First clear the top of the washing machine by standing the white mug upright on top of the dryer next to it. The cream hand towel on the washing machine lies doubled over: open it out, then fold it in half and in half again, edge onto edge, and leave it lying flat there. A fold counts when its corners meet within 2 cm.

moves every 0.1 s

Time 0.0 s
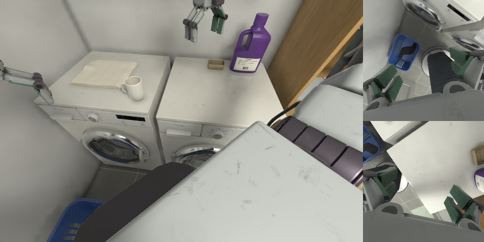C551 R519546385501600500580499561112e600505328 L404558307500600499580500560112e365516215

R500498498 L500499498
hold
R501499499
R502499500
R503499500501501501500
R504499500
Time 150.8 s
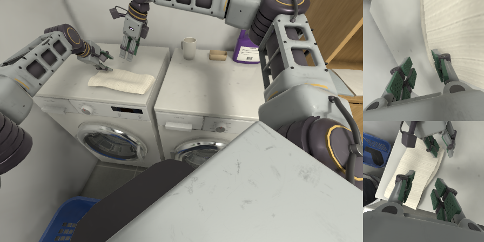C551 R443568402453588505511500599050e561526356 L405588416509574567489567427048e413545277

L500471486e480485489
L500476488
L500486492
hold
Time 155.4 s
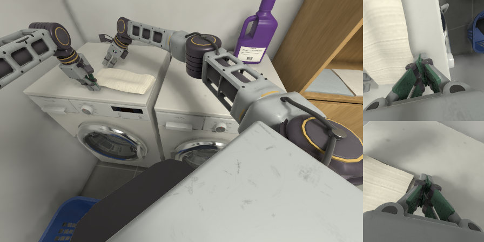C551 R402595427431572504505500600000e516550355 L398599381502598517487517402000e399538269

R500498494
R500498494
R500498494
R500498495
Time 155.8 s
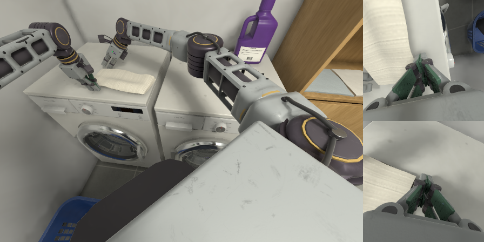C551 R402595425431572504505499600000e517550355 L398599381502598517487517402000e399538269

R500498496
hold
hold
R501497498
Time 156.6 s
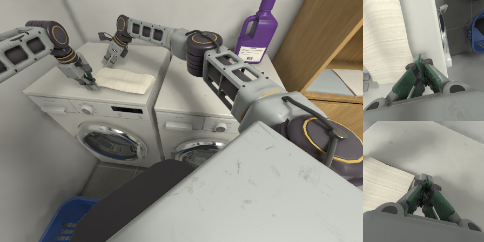C551 R403592426431572503504501600000e517548355 L398597379502598517487517402000e397537268

R511474501 L499476495501501500500e502491499
R513470497500500500511 L500472498502500500511
R517470491 L501471500503500500500
R520472485500500500521 L500474501503500499522
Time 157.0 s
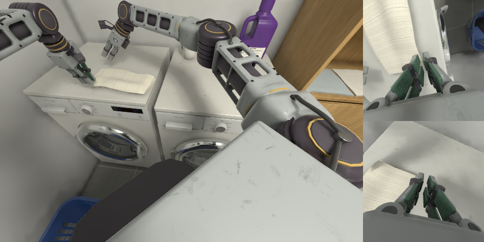C551 R409580425430572503505500600014e525542357 L398585379502598520486521403015e396531266

R524477480 L499480502503500499500
R526483476 L499485503
R528485474500500499510e538491503 L500487503502500500511
R531484472e540489500 L500488504503500500500
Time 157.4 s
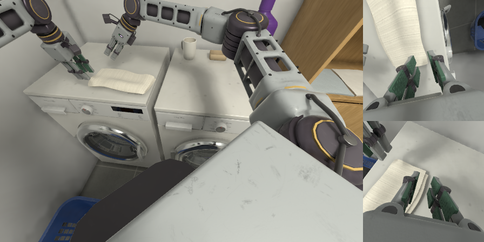C551 R421573415431572504505500600033e544537359 L397580382503597524486524404033e397529266

R534483469499499500513e541490498 L499487504503500500513
R536483466 L499487504502500500500
R537483465499499499514 L499487504502500500513
R537482466 L499487505503500499500
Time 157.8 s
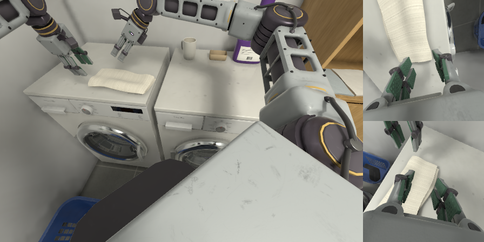C551 R437566401431572504505500600055e565534357 L397574385503596527486527405054e399528268

R536482466499499500508e539498489 L499487505503500499509
R534483467 L499487504503500500500
R531485471 L499488503
R522488478 L499491502502500500500
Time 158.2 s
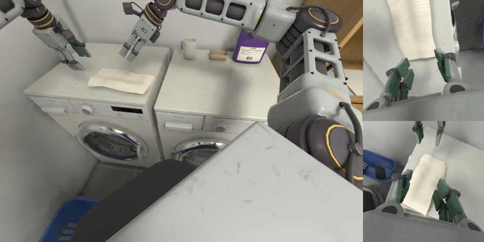C551 R451559388430571503505500600060e582534352 L396569388504595530486530406060e403528270

R514492486 L500495501
R505497493
R501498497500500499500
hold
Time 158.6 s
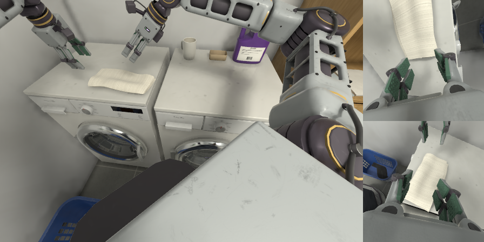C551 R453558386431572503505500600060e586534350 L396569388504595531486531406060e404528270

L500498497
hold
hold
R499498500
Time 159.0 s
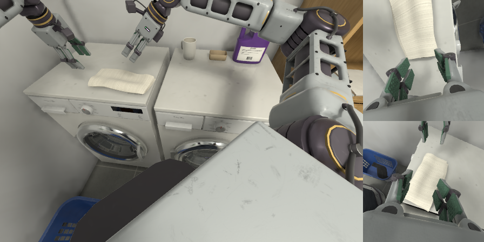C551 R453558386431572503505500600060e586534350 L396569388504595531486531406060e404528270

hold
hold
hold
hold
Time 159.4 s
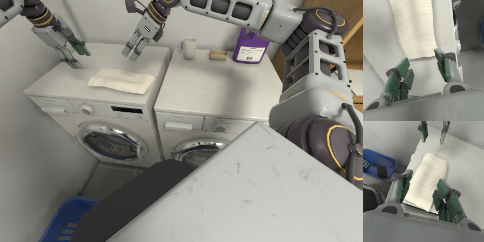C551 R453558386431572503505500600060e586534350 L396569388504595531486531406060e404528270

hold
hold
hold
hold
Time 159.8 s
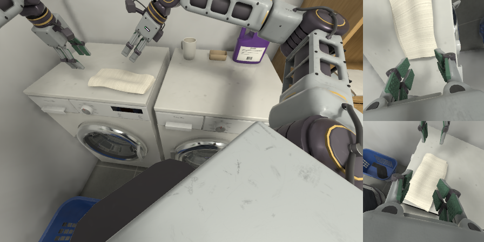C551 R453558386431572503505500600060e586534350 L396569388504595531486531406060e404528270

done
